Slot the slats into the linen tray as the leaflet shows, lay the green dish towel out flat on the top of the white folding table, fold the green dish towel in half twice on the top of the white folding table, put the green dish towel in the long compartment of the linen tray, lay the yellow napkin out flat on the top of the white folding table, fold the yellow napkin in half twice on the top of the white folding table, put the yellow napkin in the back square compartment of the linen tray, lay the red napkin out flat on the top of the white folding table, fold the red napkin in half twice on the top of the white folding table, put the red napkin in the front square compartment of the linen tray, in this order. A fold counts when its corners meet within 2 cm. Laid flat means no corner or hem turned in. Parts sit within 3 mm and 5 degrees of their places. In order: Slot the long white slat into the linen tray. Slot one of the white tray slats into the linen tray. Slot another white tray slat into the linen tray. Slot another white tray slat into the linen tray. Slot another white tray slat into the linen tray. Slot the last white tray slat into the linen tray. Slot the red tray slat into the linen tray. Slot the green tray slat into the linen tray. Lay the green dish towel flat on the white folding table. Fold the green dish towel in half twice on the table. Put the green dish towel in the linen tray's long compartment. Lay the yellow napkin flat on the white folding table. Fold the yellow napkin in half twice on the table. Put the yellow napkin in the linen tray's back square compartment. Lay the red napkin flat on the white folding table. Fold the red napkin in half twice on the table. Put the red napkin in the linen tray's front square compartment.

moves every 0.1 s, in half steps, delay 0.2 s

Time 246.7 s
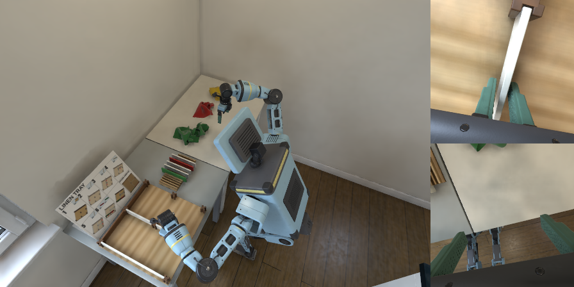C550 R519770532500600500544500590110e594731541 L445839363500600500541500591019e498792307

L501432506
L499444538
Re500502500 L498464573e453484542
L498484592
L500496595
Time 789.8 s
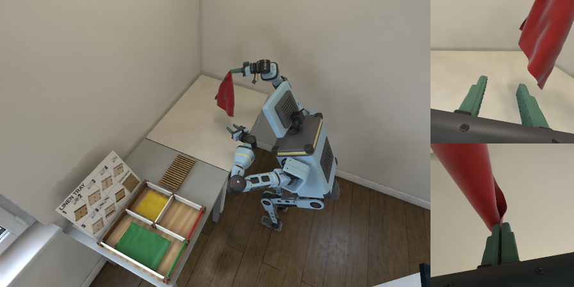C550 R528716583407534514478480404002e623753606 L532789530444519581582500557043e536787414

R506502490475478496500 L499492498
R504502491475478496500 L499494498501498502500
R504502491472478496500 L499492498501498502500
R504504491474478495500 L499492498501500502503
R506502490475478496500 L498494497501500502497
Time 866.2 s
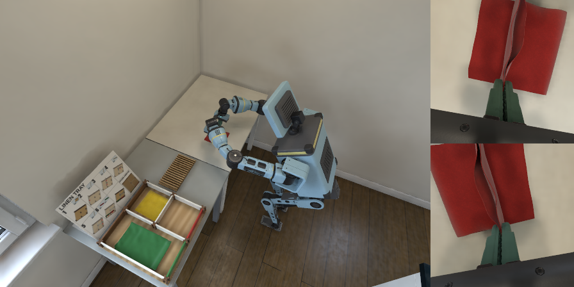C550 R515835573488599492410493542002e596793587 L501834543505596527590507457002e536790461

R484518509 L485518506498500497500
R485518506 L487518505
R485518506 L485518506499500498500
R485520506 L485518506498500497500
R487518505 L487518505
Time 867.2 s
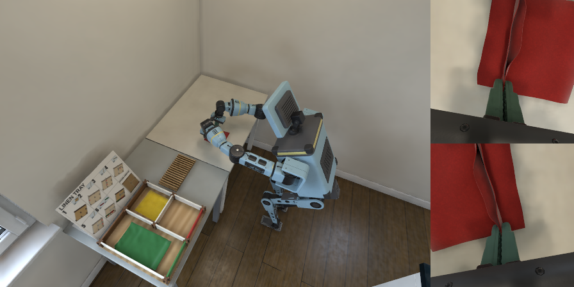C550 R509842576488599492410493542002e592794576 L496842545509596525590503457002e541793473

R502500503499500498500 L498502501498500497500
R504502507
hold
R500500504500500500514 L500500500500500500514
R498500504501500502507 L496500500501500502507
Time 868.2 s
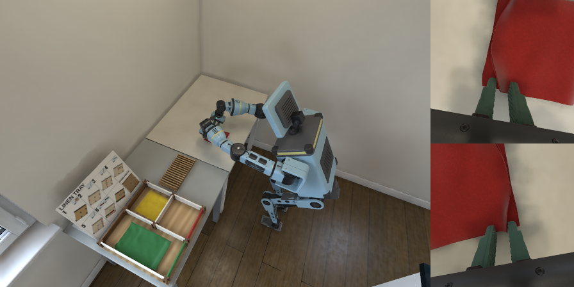C550 R507842578484599494410488542030e593794579 L493842547507596526590505457030e542793476

R482492508504500507500 L485494511504500507500
R485486506503500505506 L485488506501500506506
R497476502 L494478501
R508470502501502502507 L504468495500500500505
R517468502500506500500 L510466485
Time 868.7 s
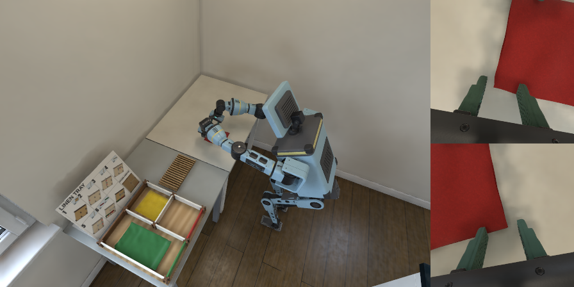C550 R503839579478598497411481541045e592792577 L490839548502596528590511458045e544791479

R521472500499510498506 L516472477501500502503
R520482498499518494500 L524484465
R521490500498526492506e505490513 L530494457502500503503
R525494499498532492500 L536498451
R530496499498534492506 L542496445502500503503e479498408
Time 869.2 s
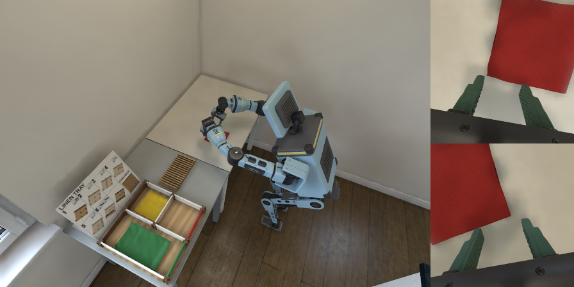C550 R508833579481598499417484554064e595791585 L495833541499596529590513458056e536790460

R530496496498534492500 L545494446502500503500
R532498495497536490506 L547496445504500502500
R530498496497536490500 L547498449504500502500
R530496499497534490506 L548502451503502505503
R531494498498534492500 L553502455503502505500
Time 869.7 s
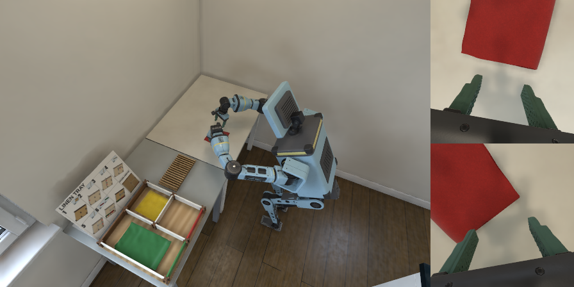C550 R517832579489599502439491579076e598791590 L508832526495595531589518459059e533790436

R533494497498534492500 L556502461503500505500
R524496498499524494500 L558504464503500505500
R509500499498510497500 L559504466501500506500
L551504468501500506500e508494463
L539502475502500503505
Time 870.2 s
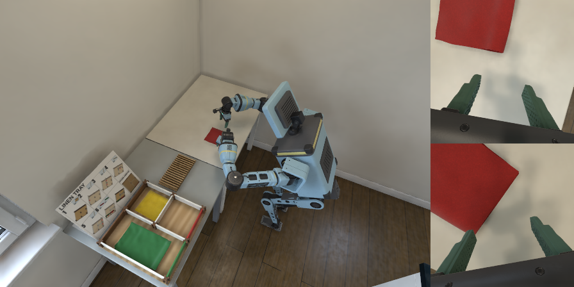C550 R523831578495600503459496591082e600792593 L523833515489593534588525459062e534791420

R500500500 L521502485501500502500
L509502495
L502500499500500500497
L500500500
hold
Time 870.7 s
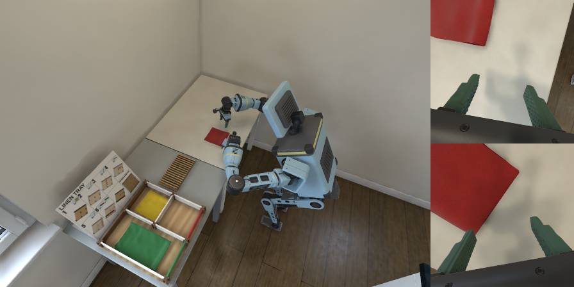C550 R523831578495600502459496591082e600792593 L529833512487593535587528459064e535790416

hold
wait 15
R499500498500502500500
R494506485500514500500
R487512473499528498505
R483516466499534498500
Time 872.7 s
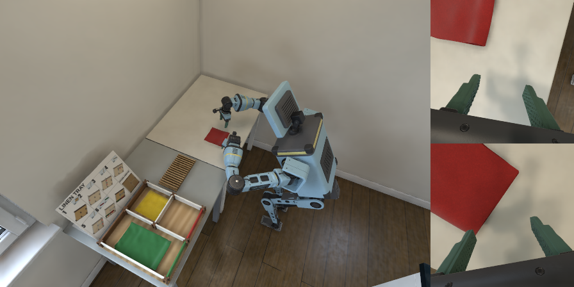C550 R523831577495600502464496593082e599792592 L529833512487593535587528459064e535790416

R481516467497536499500
R482516469497538499497
R484516468499538498500
R482516464499536498500
R480516465499536498509
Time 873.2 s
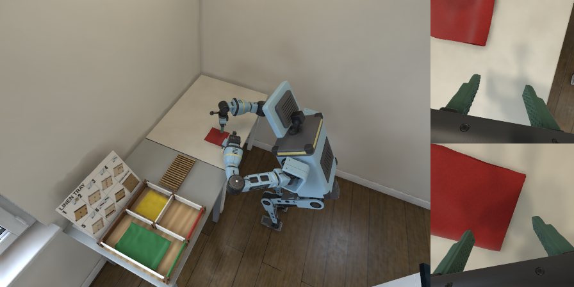C550 R518836568498600502498498600087e594793581 L529833512487593535587528459064e535790416

R481516467497536499500
R484516468497536499500
R486516471499532498500
R489516477500526500500
R491516484500516500500
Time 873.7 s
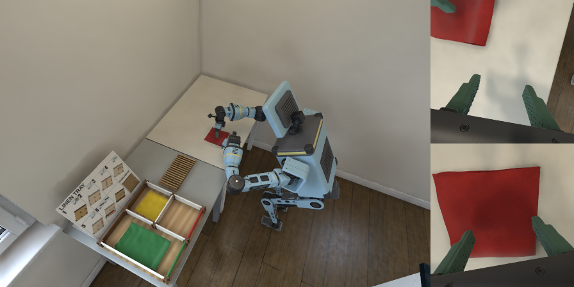C550 R513840559500600500531500595086e589793567 L529833512487593535587528459064e535790416

R494518494500508500500
R497516495500504500500
R498518497
R499518498500502500500
R500516500
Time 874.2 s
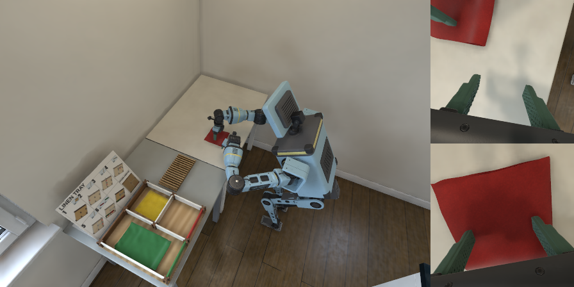C550 R512845556500600500540500592086e589794561 L529833512487593535587528459064e535790416

R503510498500496500500
R510506497500490500500
R515506494500484500500e508512546
R518506494500482500500
R519506493501480497500
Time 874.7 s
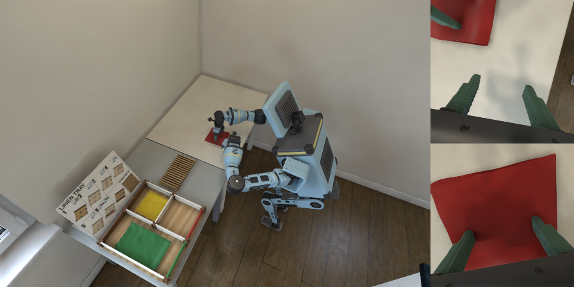C550 R513846555499600500534501594086e590797568 L529833512487593535587528459064e535790416

R520506491501476497500
R522506490502474499500
R524506490502474499500
R525506492501472497500
R524506490501472497500
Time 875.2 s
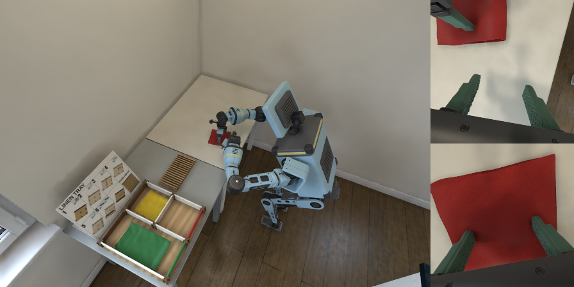C550 R519846553499600500513500599086e592799576 L529833512487593535587528459064e535790416

R517506493501482497500
hold
hold
hold
R512506497500486500500 L511502498501500502500
R523506491500474500500 L520504498502500503500
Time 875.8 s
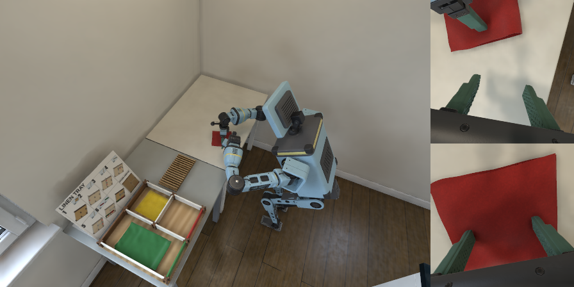C550 R522846552500600500500500600086e593800579 L529833511487593535587528459064e535790416

R526504489502468499500 L524504498502500503500
R526504489502468499500 L523504496502500503500
R526506489502466499500 L523504496502500503500
R528506488502466499500e508502518 L523502496502500503500
R528506488501466497500 L523502496500500504500
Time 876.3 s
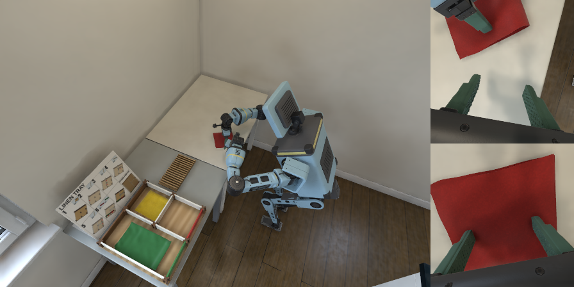C550 R527846549499600500476500597086e596802585 L534834511484592537586531460064e536791414

R528506488501466497500 L523504496500500504500
R527506491502468499500 L523506496502502503500
R526504489500468500500 L522506494502500503500
R526504489500466500500 L522504494502500503500e501494495
R526506489502468499500 L524502493502500503500
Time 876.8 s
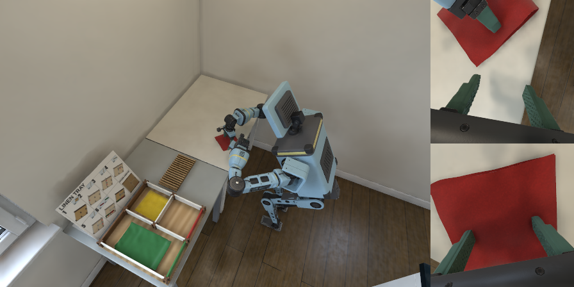C550 R534846546500600500448500585086e598803589 L541835510480590538585535460064e536792413

R526506489502470499500 L524502493503500505500
R524506490502470499500 L524504493502500503500
R523506491502470499500 L523502496502500503500
R523506491500472500500 L521502497502500503500
R521506492500474500500 L513502499
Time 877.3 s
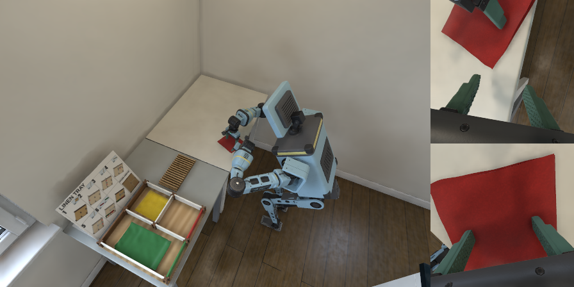C550 R541846543500600500425500567086e600804592 L547836508477589540583539461064e536791413

R519506493502476499500
R518506494502478499500 L500500500
R516506495500480500500e503496510
R516506495500482500500
R514506496503486501500
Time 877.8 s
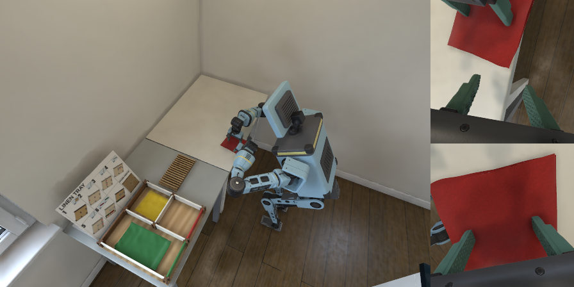C550 R545846541500600499413500548086e601804594 L550836508476588541583541461064e536792413

R508506498503490501500
hold
hold
R503492501500500500500
R504480502
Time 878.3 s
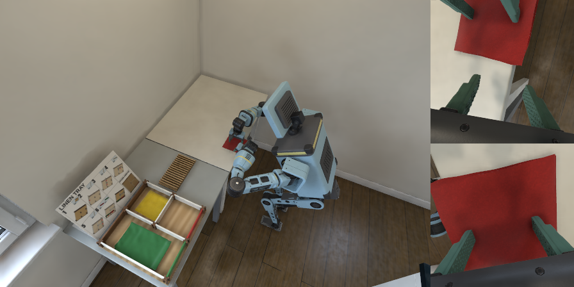C550 R547846541500600500409500541085e601804595 L550836508476588541583541461064e536792413

R506470503501500502500
R513470506500500504495e508474514
R524478509503500512500
R536488514505500520493 L501502502
R544496516504500523500 L505504509499500503500
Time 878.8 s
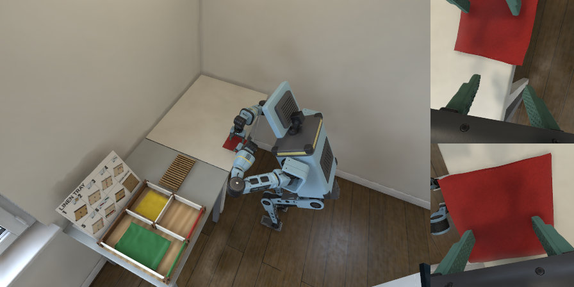C550 R550840542497600500409497541081e603799598 L550836508476588541583541461064e536791413

R544494516502500524496 L511504519501500506500
R546494515504500523500 L513506522504500507500
R546494515504500523496 L513508522504500507500
R541498515505500525500 L512512521504500507500
R536504514505500525500 L509516520504500507504
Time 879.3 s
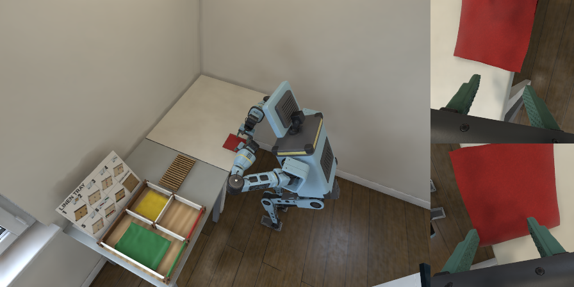C550 R562838546475597504412475540068e614800611 L552837511472586542581545462064e535793419

R525516506507498524500e522506517 L508520518502500508500
R511524498510498524500 L507522517503500510497e495510526
R501528497510500524500 L506522515505500509500
R496528498509500523500 L504522514505500509500
R493524500508498518500 L499522514505500509500
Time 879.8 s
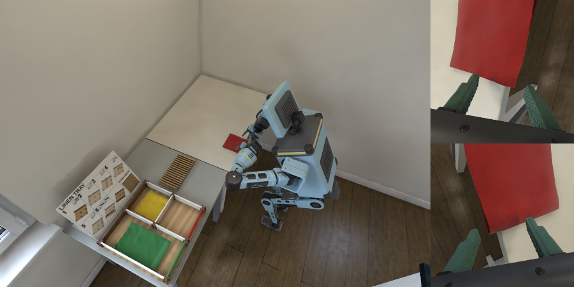C550 R568842548452587510421452537068e619803615 L554842517465582545577552464065e533796427

R488518503507498512500 L495518515505500509500
R482514506505500509500 L488514512502500508500
R482510508502500508500 L483510510501500506500
R483508510 L482506508503500505500
R482504508502500503495 L483504507503500505495
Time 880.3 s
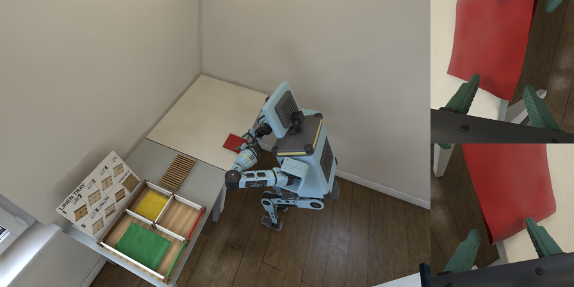C550 R565847548440579515428439533068e620807615 L553847520459578548573559466065e533800430

R490498503 L493498504
R499492498501500502487 L500492500500500500490
R503488498501500502500 L506488499
R507486496501500502492 L508486498501500502491
R507486496501500502500 L507488496
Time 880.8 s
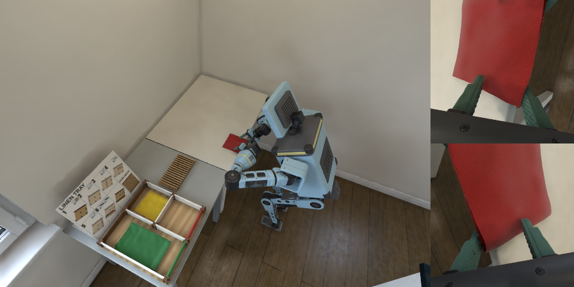C550 R563847550438577516430437532055e619807615 L550847521457576549571561467051e533800429

R505486497501500502491 L505488497501500502491
R504488500 L503490498501500502500
R503490501500500500492 L501490502501500502492
L500494500
R500498500 L500496500
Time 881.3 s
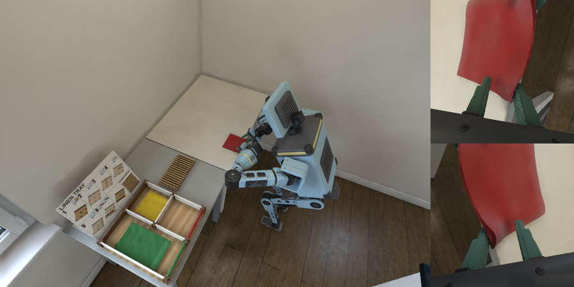C550 R564843549437576516431436532031e619805614 L552844521456575549570563467027e533799430

R500498500
hold
hold
R500502500500500500491 L500502500500500500492
R500502500500500500483 L501504497500500500485
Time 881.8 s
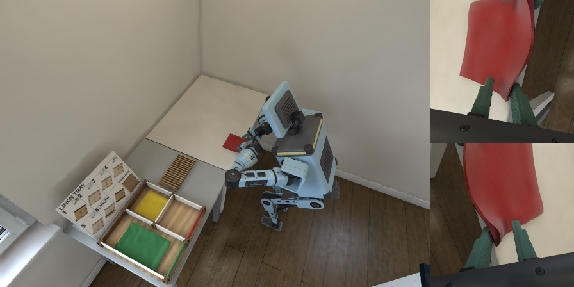C550 R564843549437576516430436532030e619805614 L552843521456575549570563467025e533799430

R503504501 L501506497e499496498
R504506500500500500494e501498502 L503506498500500500496
R503506498
R503504498 L503502498
hold
